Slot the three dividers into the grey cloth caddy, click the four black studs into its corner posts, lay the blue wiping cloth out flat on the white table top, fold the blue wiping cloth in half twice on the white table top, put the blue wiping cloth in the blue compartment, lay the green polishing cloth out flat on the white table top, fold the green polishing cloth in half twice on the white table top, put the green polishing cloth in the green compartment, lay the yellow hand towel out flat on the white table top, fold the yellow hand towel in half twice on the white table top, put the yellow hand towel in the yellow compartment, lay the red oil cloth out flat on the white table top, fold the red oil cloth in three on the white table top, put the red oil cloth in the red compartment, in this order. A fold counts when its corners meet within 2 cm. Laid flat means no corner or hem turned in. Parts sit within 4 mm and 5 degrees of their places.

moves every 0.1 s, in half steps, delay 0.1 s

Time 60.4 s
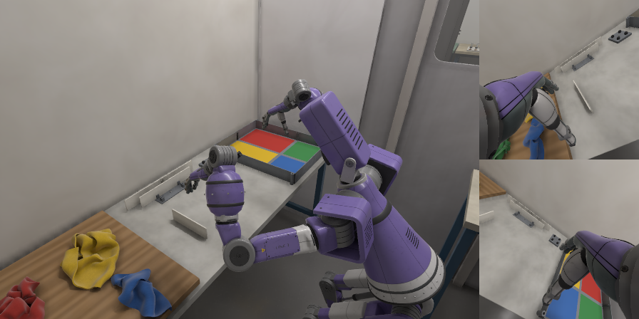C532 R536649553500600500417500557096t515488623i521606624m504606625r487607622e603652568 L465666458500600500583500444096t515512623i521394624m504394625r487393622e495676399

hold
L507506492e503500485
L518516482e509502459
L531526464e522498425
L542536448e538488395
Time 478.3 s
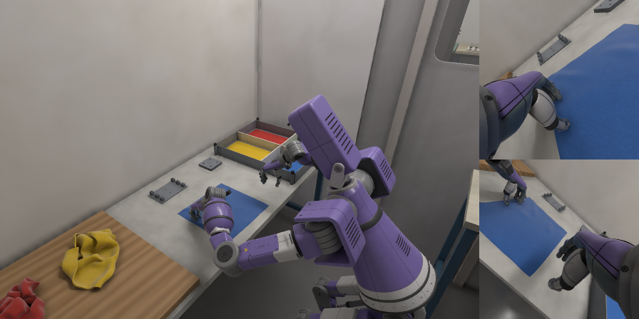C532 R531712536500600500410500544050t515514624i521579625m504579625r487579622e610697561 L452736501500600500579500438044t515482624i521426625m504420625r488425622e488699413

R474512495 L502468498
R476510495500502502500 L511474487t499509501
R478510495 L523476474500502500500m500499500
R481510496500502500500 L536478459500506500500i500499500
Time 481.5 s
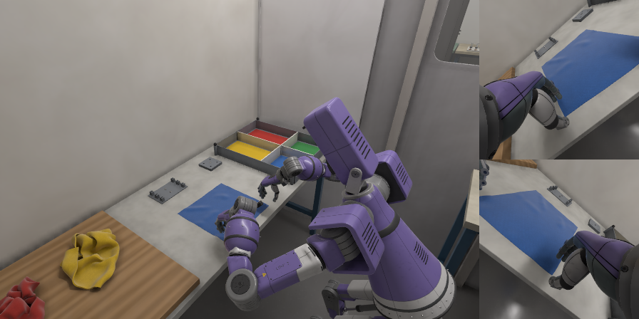C532 R529727524503600498413503549044t515518624i521577625m504578625r487577622e611705547 L485728471502600498572497431044t515482625i521423625m504422625r488423622e500694381

R501538494t500501500i500499500m500498500 L500534502t500499500i500502500
R504528499t500503500i500498500m500498500r500499500 L500524500t500496500i500503500m500501500
R502524502t500495500m500499500 L502524498t500503500i500499500
R498518502t500497500 L500518498i500499500
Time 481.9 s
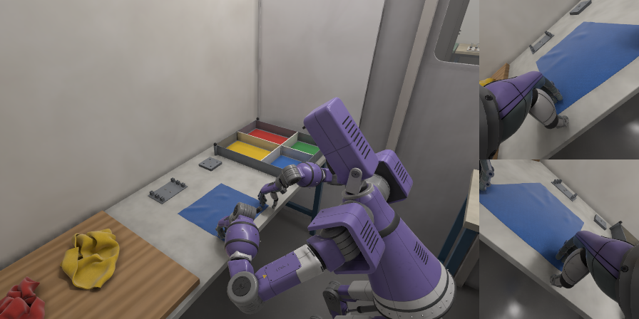C532 R529735523503600498413504549037t515523624i521575625m504575625r487575622e612709545 L485735472503600497572496431037t515478624i521427625m504425625r488425622e501698381

R498512502 L500512498i500499500
hold
L502504500
hold
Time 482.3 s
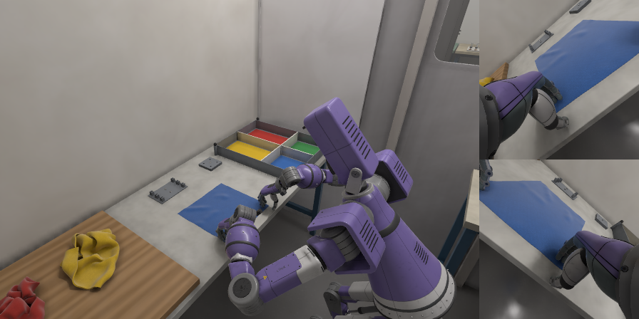C532 R529737523503600498413504549039t515520624i521574625m504574625r487575622e613710545 L485737472503600498572496431040t515481624i521426625m504426625r488425622e502699381

Ri500501501
L502504498
R505504497 L507504494
R510504492 L516504488
R516504488 L524502480
R521504485 L531502475
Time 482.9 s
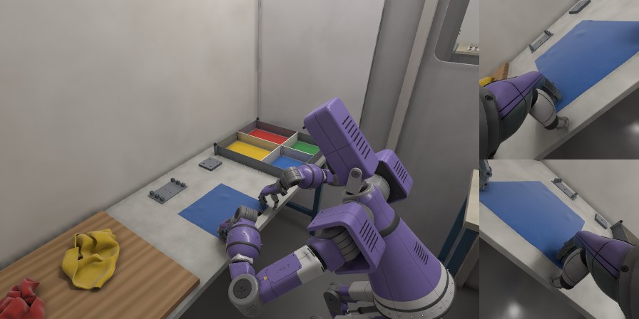C532 R530737522503600498413503549040t515520624i521575626m504574625r487575622e614710545 L487737470503600498572497431040t515481624i521425625m504426625r488425622e502699379

R524506487502500502500 L530502477502500502500
R522508487506500507500i500499499 L526504480506500507500
R520510487507500515500e533506501 L521506485511500512500
R518512488510500518500 L520508487516500517500i501501500e516496462
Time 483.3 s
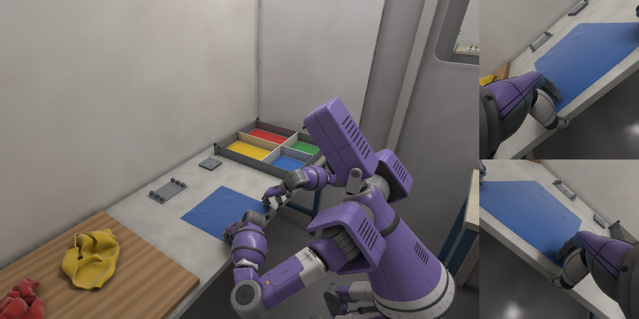C532 R534738519500600501413499549040t515520624i521576626m504574625r487575622e618712545 L493737466500600500572500431040t515481624i521425625m504426625r488425622e504698373

R516512488513500520500i500499500 L518510488518500518500m499500501
R516510488513500522500 L515510486518500518500
R514510489511500522500 L514510489516500517500i500501500
R514510491511500522500 L514510491517500519500m500501500
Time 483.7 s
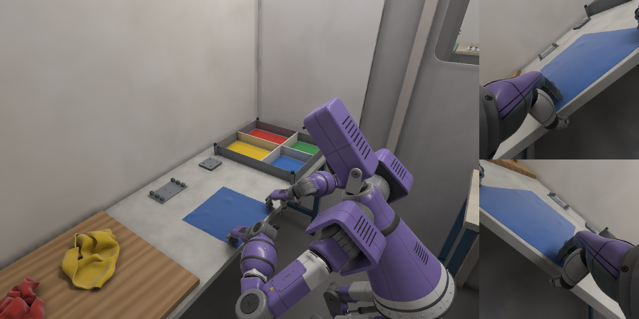C532 R536739517484598510415481549040t515520624i521575625m504575625r487575622e626714544 L496739463486598513571519432040t515481624i522426625m504425626r488425622e508698365

R514510491513500522500 L516510490518500518500i499500500
R514510491513500522500 L516510490518500518500m501502499
R512510491513500522500 L512510491518500518500
R512510491511500522500m500498500 L511510493516500517500
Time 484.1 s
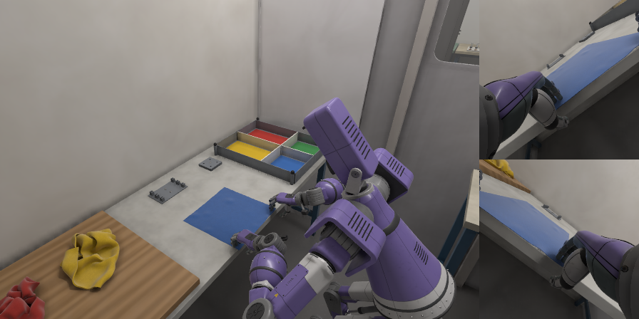C532 R539740516468593519419462546040t515520624i521574625m504575625r487575622e634717541 L499740462473593526567538436040t515481624i521426625m504425626r488425622e513700359

R511508493510500518500e528504490 L511510493514500515500m500502500
R509506494507500513500 L507508494510500510500
R503504495504500507500 L503504497505500505500
hold
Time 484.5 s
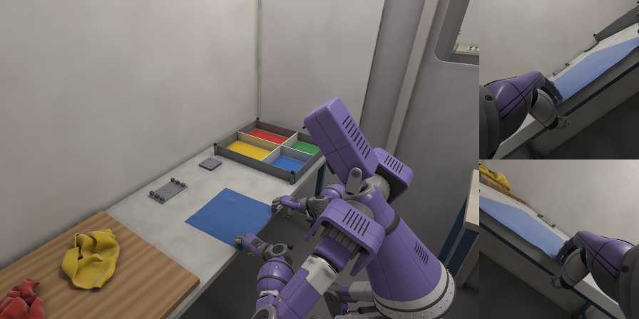C532 R540741514455586526426449543040t515520624i521574625m504575625r487575622e640719539 L500741461463586535562551441040t515481624i521426625m504425625r488425622e517701356

R500502500m499498500
hold
Rt500502500i500498500m500496500r500497500 Lt500498500i500503500m500504500r500504500
R497498503t500504500i500496500m501494500r500495500 L497500503t500496500i500505500m500506500r500506500
R493496504t500507500i500493500r500495500 L493496508t500493500i500505500
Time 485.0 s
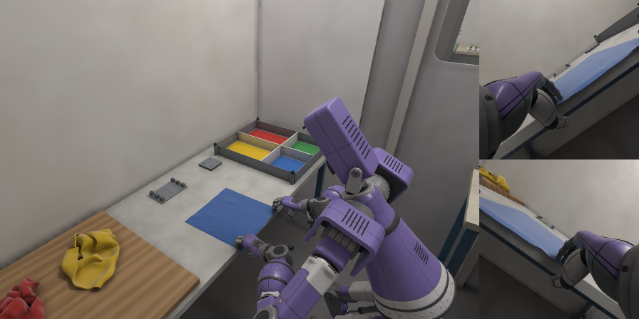C532 R541741514454585526426447542038t515521624i521574625m504574626r487573622e641719538 L501741461462585536562552441038t515480624i521427626m504426626r488427622e517701355

R491494506t500503500i500496500m500494499r500495500 L492496508t500496501i500506500m500506500r500506500
R489494507t500505500i500494500m500492499r500493500 L491494506t500495501i500507500m500508500r500506500
R489494505t500509500m500493500r500495500 L491492506t500491500m500506500r500506500
R491494504t500503500i500495500m500496500r500495500 L491492506t500494500i500506500m500506500r500506500
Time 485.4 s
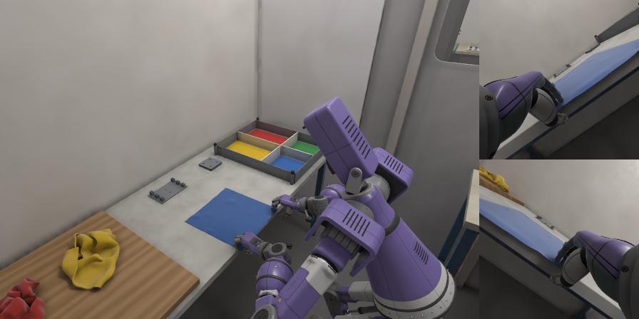C532 R538740515455585526426448542025t515526624i521567625m504565625r487566622e639719539 L499740462462586535562552441024t515474625i521435626m504434626r488434622e517702356

R493494506t500503500i500495500m500496500r500495500 L493492508t500494500i500506500m500506500r500506500
R495492505t500503500i500495500m500495500r500495500 L495492507t500495500i500506500m500506500r500506500
R497494503t500503500i500495500r500495500 L497496505t500494500i500506500m500506500r500506499
Rt500503500i500495500m500496500r500495500 Lt500494500i500506500m500506500r500506499
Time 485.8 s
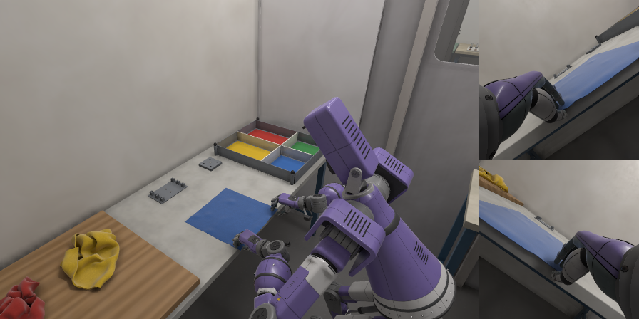C532 R537739516455585526426448542013t515532624i521561625m504560625r487560622e638719539 L498738464462586535562552441009t515466625i521442626m504442626r488442622e516702357

R500502500t500503500i500495500m500495500r500495500 Lt500494500i500506500m500506500r500506500
Rt500504500i500495500m500495500r500495500 Lt500494499i500507499m500506499
Rt500504500i500495500m500495500r500494500 L502502500t500492499i500507499m500507499r500505500
Rt500504500i500495500m500495500r500494500 Li500506498m500503498r500505500
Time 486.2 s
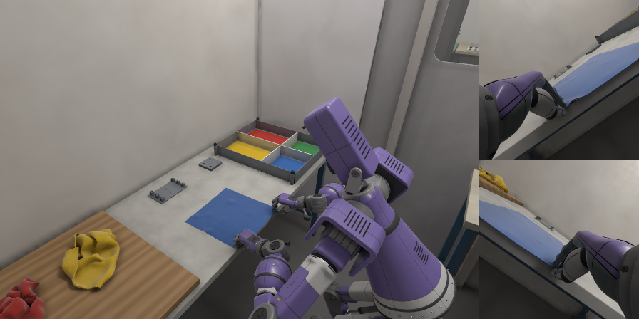C532 R537739516455585526426448542004t515536624i521555626m504555626r487554622e638719539 L498738464462585536562552441000t515462625i521448626m504446627r488448622e516702358

Rt500504500i500494499m500494499r500494500 Lt500489496i499507497m501505497
Rt500505500i500493498m500494499 Lt502473489i498514494m501510495
Rt500506500m500498499 Lt504460479i498521490m501514493
Rt500507500 Lt506458477i499522489m501515493
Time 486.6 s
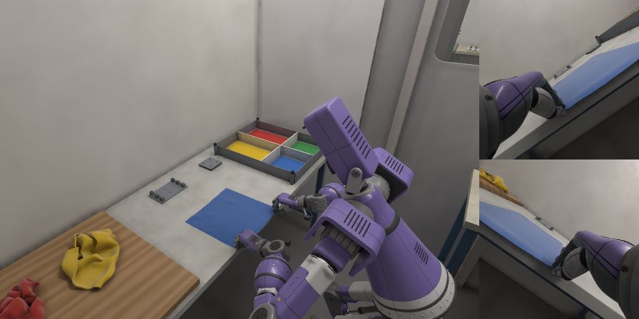C532 R537738516454585526426447542000t515537625i521550625m504552627r487547622e638719539 L498738464462585536562552441000t513461625i519451625m503447626r488453622e516702358

Rt500509499
Ri500499500 L498504500t507467480
R498498502500500498500t502519492i499493497m501492496 L496500501t507471483
R498492502497500495500t503531485i498485493m501488495 L497494503497500497500
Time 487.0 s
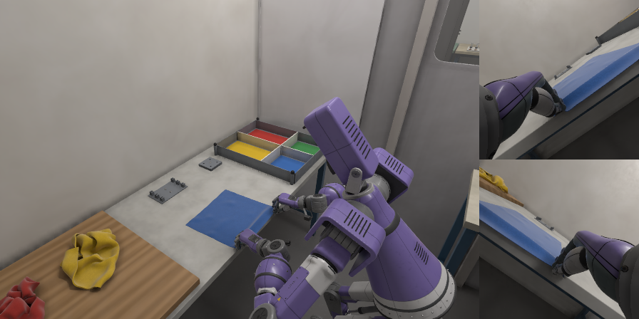C532 R537738516454585526426448542000t515542626i521549625m504554626r487547622e638719539 L498738464462585536562552441000t513450621i521454624m503448626r488453622e516702358

R497484505497500495500t505536478i497479489m501487493 L497488503494500493500
R495478503496500493500t506533480 L495480505494500493500
R493476504496500493500m501489494 L493474504494500493500
R495478503496500493500t506529482 L493474504494500493500
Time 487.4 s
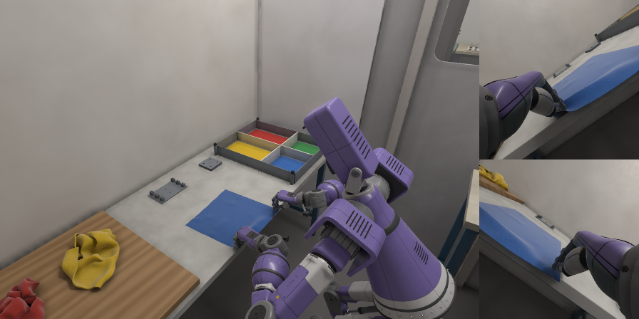C532 R536735517459588524424452543000t514550622i521547624m504550625r487547622e635717541 L497735464466588533564547439000t513449622i521454624m503448626r488453622e514701359

R497482503497500495500 L495480503495500495500
R497484503497500497500 L497488503
R498492502t503515493i498491496m499494497r500504500 L498494500
hold
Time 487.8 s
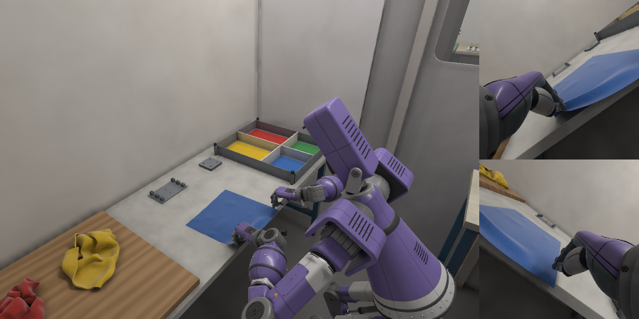C532 R536731518462590522422456545000t515550622i522547624m506550625r487547622e632716542 L496731465468590530565544438000t513449622i521454624m503448626r488453622e512699360

Rt503515493i498491496
Rt503513494i499492496m500494497
Rt503512494
Rt504514494i500491496
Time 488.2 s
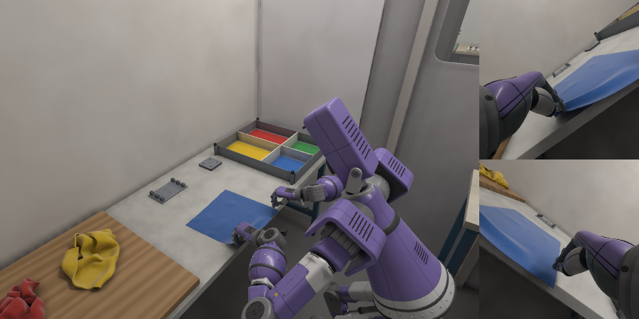C532 R536731518462590522422456545000t513549622i521548625m504551626r487551622e632716542 L496731465468590530565544438000t513449622i521454624m503448626r488453622e512698360

Rt504520490i499488494m500492496
Rt505522489i498487494
Rt504518491i498489495m501493496
Rt505515493i500490496
Rt504513494i500491496m502494497
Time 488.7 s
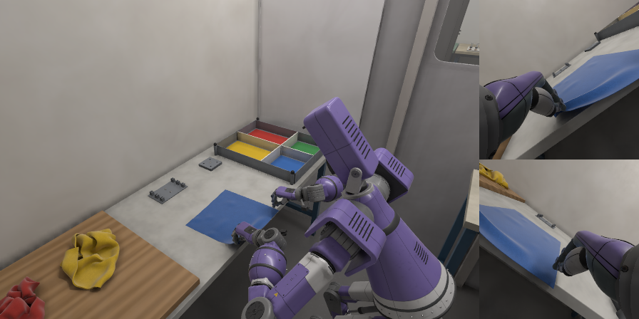C532 R536731518462590522422456545000t513550622i520547624m503551625r487551622e632716542 L496731465468590530565544438000t513449622i521454624m503448626r488453622e512698360

Rt505516492i501489495m501492496
Rt504515492i499490495
Rt504517491
Rt503518491i496491496m501492496
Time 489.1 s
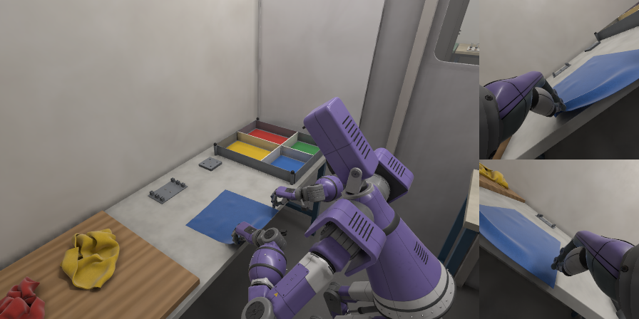C532 R536731518462590522422456545000t515551622i523545624m504551625r487551622e632716542 L496731465468590530565544438000t513449622i521454624m503448626r488453622e512698360

Rt504521489i497489494m501491495
Rt504519490
Rt504515493i499491495m501493496
Rt504517491i498490495m502492496
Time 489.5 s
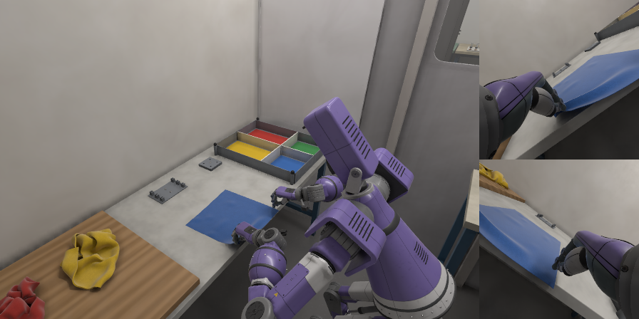C532 R536731518462590522422456545000t513552621i521546624m503551625r487551622e632716542 L496731465468590530565544438000t513449622i521454624m503448626r488453622e512698360

Rt505519490i498488495m502491496
Rt506522487i499486493m502489495
Rt505518490i499488494m501490495
Rt504513494i499492496m500492496
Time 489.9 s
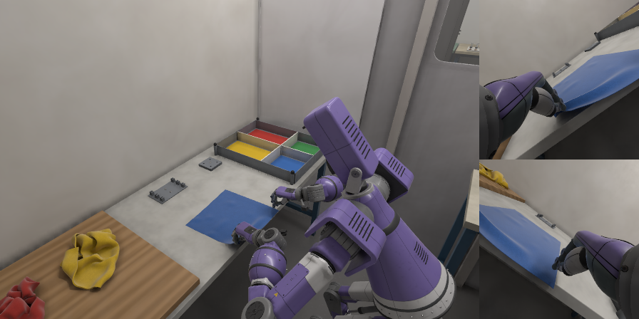C532 R536731518462590522422456545000t514552621i521546624m505552626r487551622e632716542 L496731465468590530565544438000t513449622i521454624m503448626r488453622e512698360

Rt504519490i498489494m500491495
hold
Rt504517491i497490495
Rt504518490m501491496
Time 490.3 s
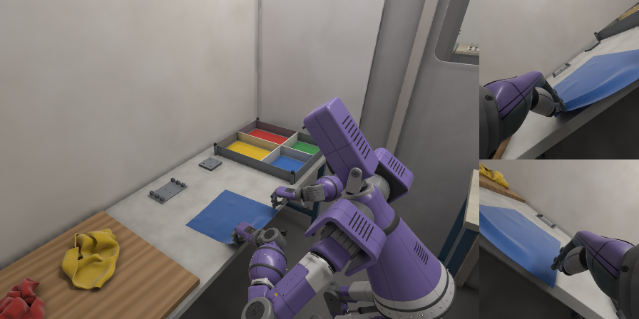C532 R536731518462590522422456545000t515553621i524543623m504551625r487551622e632716542 L496731465468590530565544438000t513449622i521454624m503448626r488453622e512698360

Rt503519489m501490495
Rt503517490
Rt502516491i495493496m500492496
Rt502516491i495492496
Rt503517491i497490495
Rt506516491i500487494m502491495
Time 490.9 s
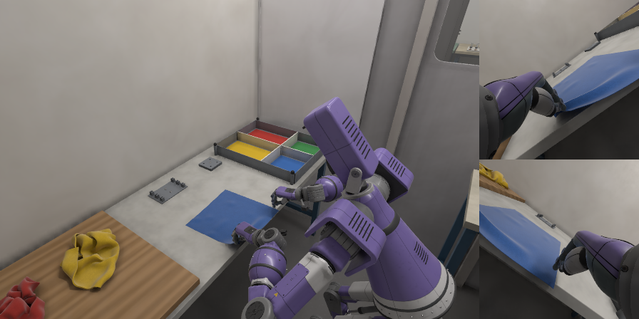C532 R536731518462590522422456544000t512556619i519546623m502551625r487551622e632716542 L496731465468590530565544438000t513449622i521454624m503448626r488453622e512698360

Rt506514492i500489494
Rt506513493i501489495 L500502500
Rt504507496i500495497m501495497r500501500 L502508498502500502500
Rt502494502i500503501m501500499r500502500 L503514497503500503500e503500495
Rt502481505i501512502m501507500r500507500 L507524496506500507500
